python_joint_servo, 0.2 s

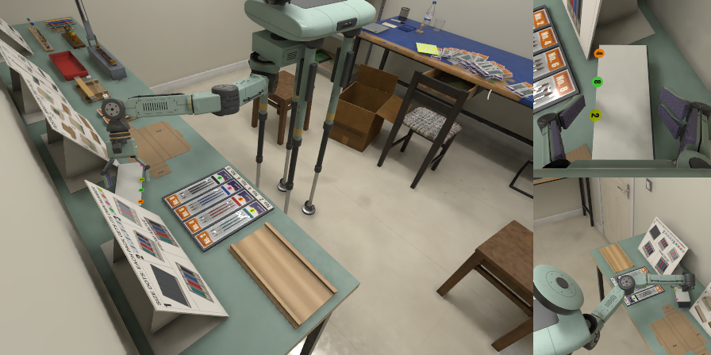R joints -34 104 98 61 -73 -91 89, 931 160 73, 23 49 -84, 91 -42 0, 110. Torso joints 621. Base. Camera 1064 1004 851, -48 -53 -70, -78 62 6
arm.servo_j([-0.589, 1.815, 1.714, 1.058, -1.281, -1.581, 1.551])
arm.gripper.move(0.110)
torso.move(0.621)
base.move(0.000, 0.000, 0.000)

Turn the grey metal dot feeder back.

arm.servo_j([-0.592, 1.790, 1.722, 1.041, -1.263, -1.556, 1.561])
